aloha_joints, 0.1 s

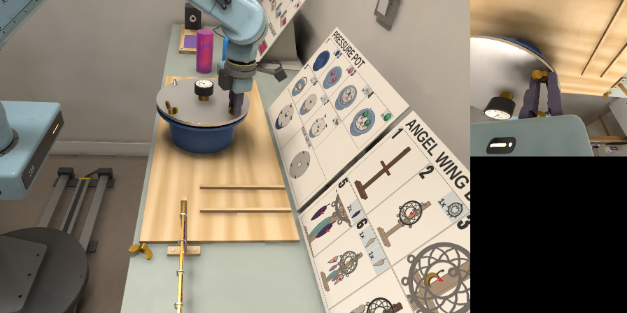R joints 0 42 -4 78 -17 71 136, 658 -23 137, 0 0 -100, 35 -94 0, 14. Torso joints 447. Base. Camera 565 -737 549, 11 79 -60, 99 -8 8
[-0.002, 0.728, -0.070, 1.360, -0.292, 1.243, 2.368, 0.19, 0.447, 0.000, 0.000, 0.000]

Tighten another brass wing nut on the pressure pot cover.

[-0.030, 0.729, -0.118, 1.359, -0.257, 1.248, 2.506, 0.00, 0.447, 0.000, 0.000, 0.000]
